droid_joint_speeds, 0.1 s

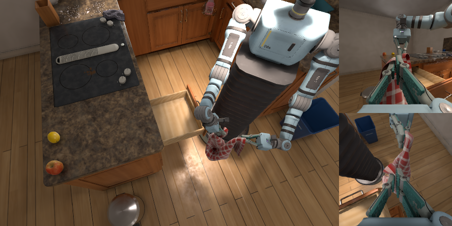R joints 53 -2 47 33 -107 79, 490 -69 1034, -17 53 -83, 94 34 2, 2. L joints 23 5 44 112 -78 64, 473 47 1032, 37 -92 17, -93 -37 0, 2. Torso joints 503. Camera 923 -159 1970, -39 -20 -90, -45 89 0

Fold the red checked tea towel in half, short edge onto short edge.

[0.00, 0.00, 0.00, 0.00, 0.00, 0.00, 1.00, 0.00, 0.00, 0.00, 0.00, 0.00, 0.00, 1.00, 0.000]
